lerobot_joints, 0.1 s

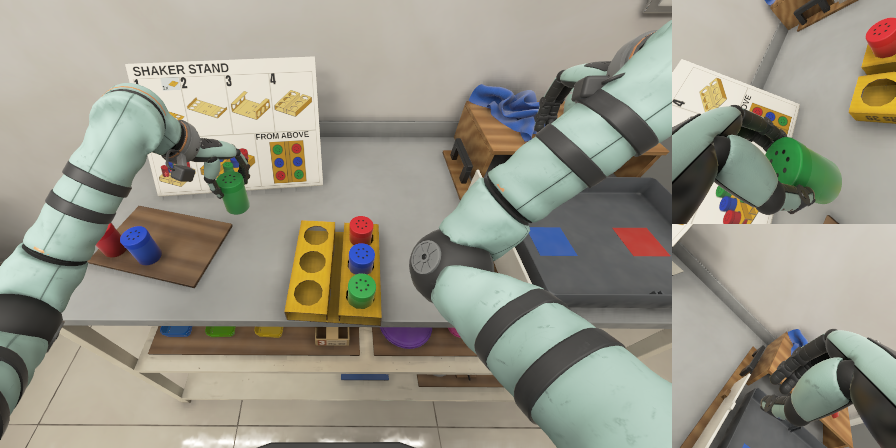R joints 78 -10 48 119 40 -165 34, 513 -291 1133, 14 -1 -99, 99 -5 14, 12, tips 13 27 104, 17 52 106, 3 52 105. L joints 50 39 -14 95 88 -104 30, 574 196 979, 0 0 -100, -80 60 0, 39, tips 12 -12 104, 19 -64 105, 3 -64 106. Torso joints 246. Base. Head 0 42. Camera 141 1 1368, 65 0 -76, 0 -100 0
{"right_j1.pos": 78.0, "right_j2.pos": -10.3, "right_j3.pos": 48.0, "right_j4.pos": 118.7, "right_j5.pos": 39.9, "right_j6.pos": -164.8, "right_j7.pos": 33.6, "right_grip.pos": 15, "right_thumb_x.pos": 13.0, "right_thumb_y.pos": 26.8, "right_thumb_z.pos": 104.2, "right_index_x.pos": 17.4, "right_index_y.pos": 52.1, "right_index_z.pos": 105.6, "right_middle_x.pos": 3.2, "right_middle_y.pos": 51.6, "right_middle_z.pos": 105.2, "left_j1.pos": 50.2, "left_j2.pos": 38.5, "left_j3.pos": -14.3, "left_j4.pos": 95.3, "left_j5.pos": 87.8, "left_j6.pos": -104.1, "left_j7.pos": 29.9, "left_grip.pos": 49, "left_thumb_x.pos": 12.0, "left_thumb_y.pos": -12.4, "left_thumb_z.pos": 104.3, "left_index_x.pos": 18.6, "left_index_y.pos": -64.1, "left_index_z.pos": 105.4, "left_middle_x.pos": 3.5, "left_middle_y.pos": -64.1, "left_middle_z.pos": 105.5, "t1.pos": 245.5, "forward.pos": 0.0, "left.pos": 0.0, "turn_left.pos": 0.0, "pan.pos": -0.1, "tilt.pos": 42.0}

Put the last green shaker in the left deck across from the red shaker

{"right_j1.pos": 78.3, "right_j2.pos": -10.3, "right_j3.pos": 48.2, "right_j4.pos": 118.7, "right_j5.pos": 39.9, "right_j6.pos": -165.1, "right_j7.pos": 33.6, "right_grip.pos": 16, "right_thumb_x.pos": 13.0, "right_thumb_y.pos": 26.2, "right_thumb_z.pos": 104.0, "right_index_x.pos": 17.4, "right_index_y.pos": 52.1, "right_index_z.pos": 104.8, "right_middle_x.pos": 3.1, "right_middle_y.pos": 52.1, "right_middle_z.pos": 105.1, "left_j1.pos": 53.6, "left_j2.pos": 32.8, "left_j3.pos": -18.7, "left_j4.pos": 94.8, "left_j5.pos": 88.3, "left_j6.pos": -104.5, "left_j7.pos": 27.7, "left_grip.pos": 30, "left_thumb_x.pos": 16.1, "left_thumb_y.pos": -49.0, "left_thumb_z.pos": 92.4, "left_index_x.pos": 17.2, "left_index_y.pos": -40.2, "left_index_z.pos": 98.4, "left_middle_x.pos": 3.5, "left_middle_y.pos": -50.1, "left_middle_z.pos": 101.5, "t1.pos": 244.5, "forward.pos": -0.1, "left.pos": 0.0, "turn_left.pos": 0.0, "pan.pos": -0.1, "tilt.pos": 42.0}
